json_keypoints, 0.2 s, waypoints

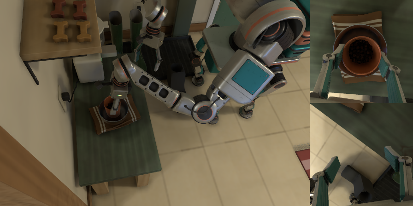R 600 58 142, 16 19 -97, 74 -67 -1, 100. L 792 244 111, 24 -2 -97, -8 -100 0, 72. Camera 792 825 1080, -17 -49 -86, -98 21 7
{"right": {"points": [581.2, 35.1, 257.9, 555.2, 98.3, 142.3, 644.7, 17.7, 140.8]}, "left": {"points": [763.1, 246.9, 227.0, 788.1, 198.5, 110.6, 795.6, 290.2, 110.5]}}

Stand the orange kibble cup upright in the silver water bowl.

{"right": {"points": [581.2, 35.5, 258.4, 555.2, 98.7, 142.8, 644.8, 18.2, 141.4]}, "left": {"points": [761.6, 246.9, 208.9, 786.1, 185.8, 92.7, 795.6, 302.6, 92.4]}}
